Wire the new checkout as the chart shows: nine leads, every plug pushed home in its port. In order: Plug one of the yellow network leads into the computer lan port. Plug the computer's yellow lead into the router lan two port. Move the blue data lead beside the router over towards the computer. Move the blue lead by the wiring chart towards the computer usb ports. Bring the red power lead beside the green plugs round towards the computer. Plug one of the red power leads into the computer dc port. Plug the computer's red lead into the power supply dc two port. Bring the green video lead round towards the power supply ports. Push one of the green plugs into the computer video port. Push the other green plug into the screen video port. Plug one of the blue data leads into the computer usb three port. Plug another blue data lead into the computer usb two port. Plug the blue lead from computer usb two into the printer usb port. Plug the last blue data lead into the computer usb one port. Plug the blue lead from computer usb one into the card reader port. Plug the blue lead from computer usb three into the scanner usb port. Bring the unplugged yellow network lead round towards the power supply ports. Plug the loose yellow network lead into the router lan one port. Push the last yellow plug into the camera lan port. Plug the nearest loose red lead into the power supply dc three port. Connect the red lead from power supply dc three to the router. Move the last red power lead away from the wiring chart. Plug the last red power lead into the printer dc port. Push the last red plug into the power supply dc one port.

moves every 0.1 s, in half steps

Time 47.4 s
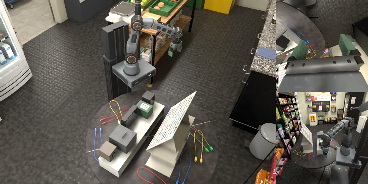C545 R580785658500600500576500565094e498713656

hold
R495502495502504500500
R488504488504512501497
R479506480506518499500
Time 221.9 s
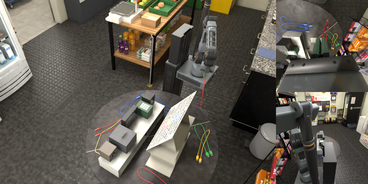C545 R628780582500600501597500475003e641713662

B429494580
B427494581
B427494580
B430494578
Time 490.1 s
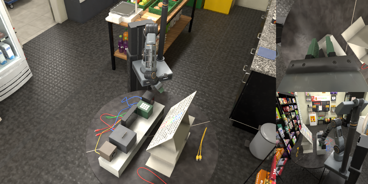C545 R549822581550586504546477415024e525716636

R554496468498490526500
R565498464497488530500
R563498464496488528500
R565502460494488523500
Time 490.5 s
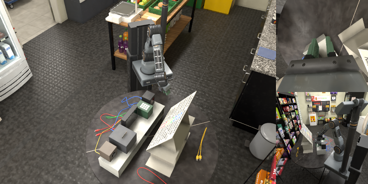C545 R562821573531595505557486419024e532717632

R570506457491486521500
R572510453487484516500
R572514453484484510500
R573518451481484503500
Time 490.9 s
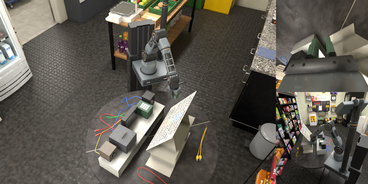C545 R578823563518598500568488428024e542722624

R573522451480484499500
R575524451480482497500
R573524451480482497500
R573524451479482495500
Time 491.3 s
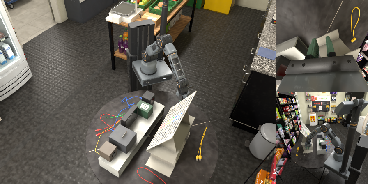C545 R595828552519597488577478440024e551729617

R570524453479482495500
R570522453478482496500
R573522451478480496500
R573522451479480495500
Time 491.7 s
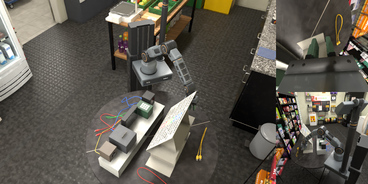C545 R611834541524594476584467456024e559739611

R573522451479482495500
R571524451478482496500
R567528452480484497500
R555540458484486497500
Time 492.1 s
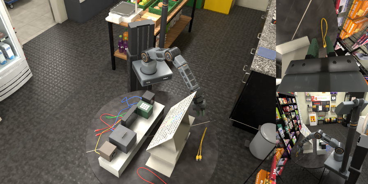C545 R627839530530589465588460473024e567751605

R542552466488490498500
R525556474
R513552482
R506540487
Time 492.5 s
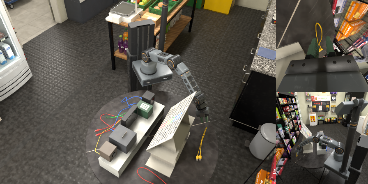C545 R634851525532587462589458479024e572765601

R504528490
R501516494
hold
hold
hold
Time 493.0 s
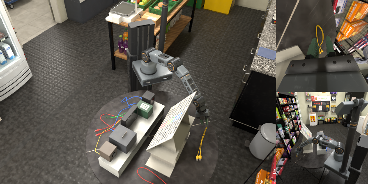C545 R634855523532587462588458479024e573769600

hold
R502508498500498500500
R507514495500498500503
R509520493498498500500
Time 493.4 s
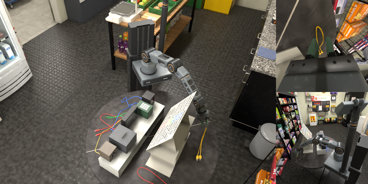C545 R635857522533587462588458480024e573771599

R513520494498496502500
R513522494
R511522492500498500496
R509520491498498500500
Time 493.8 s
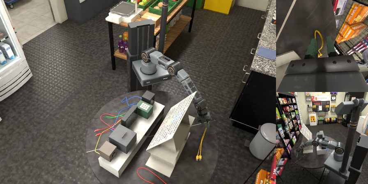C545 R638862521533587462589458482027e574779599

R507518493498498500492
R507516495
R505514495
R505510495
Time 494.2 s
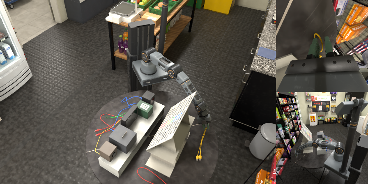C545 R639865520533586462589458483019e575785598

R503508496
R502504498
R500502500500500500503
hold
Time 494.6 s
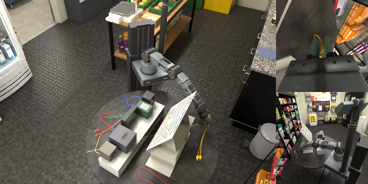C545 R640866519533586462589458483019e575787598

hold
hold
R500500498500500500496
hold
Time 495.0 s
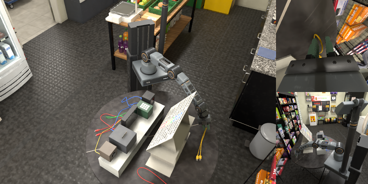C545 R640866519533586462589458483022e575787598

hold
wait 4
R502498500
hold
hold
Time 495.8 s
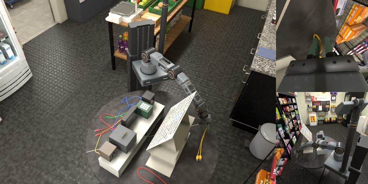C545 R640866519533586462589458483018e575787598

hold
R500500500500500500482
hold
hold
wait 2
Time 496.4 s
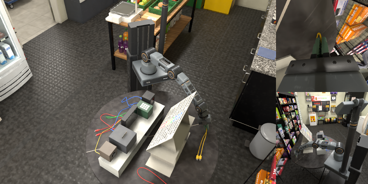C545 R640866519533586462589458483003e575788598

hold
hold
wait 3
R500492500
R500482500
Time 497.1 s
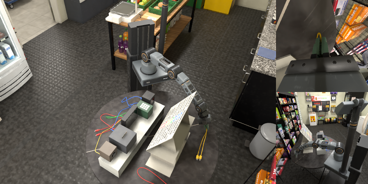C545 R640865519533586462589458483003e575787598

R500472498
R498466498
R499458496
R496456497
